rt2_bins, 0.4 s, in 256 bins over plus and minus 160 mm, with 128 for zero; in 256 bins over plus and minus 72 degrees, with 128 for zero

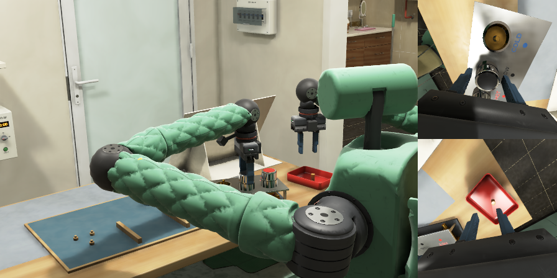R 450 -520 121, 0 0 -100, -71 -71 0, 40. L 523 -226 103, -1 0 -100, 73 -68 -1, 66. Camera -335 1214 737, 55 -79 -29, -83 -56 -3

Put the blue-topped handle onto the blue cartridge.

0 128 128 128 128 128 128 163 129 129 156 128 128 128 102
